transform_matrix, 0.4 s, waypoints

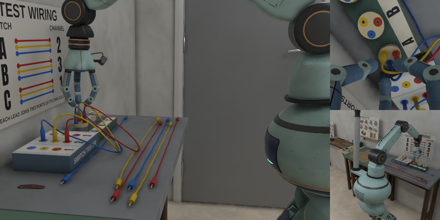R 605 -50 118, 5 0 -100, -49 87 -3, 26, tips 0 -20 146, 19 11 147, -18 11 147. Base. Camera 224 885 308, 13 -97 -22, -99 -14 0
matrix: -0.870 -0.490 0.051 0.605 -0.491 0.871 -0.001 -0.050 -0.044 -0.026 -0.999 0.118; gripper: 0.026; thumb: 0.000 -0.020 0.146; index: 0.019 0.011 0.147; middle: -0.018 0.011 0.147
base: 0.000 0.000 0.000

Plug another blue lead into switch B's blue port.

matrix: -0.927 -0.374 0.039 0.557 -0.374 0.927 -0.010 -0.095 -0.032 -0.024 -0.999 0.189; gripper: 0.024; index: 0.018 0.010 0.147; middle: -0.017 0.010 0.147
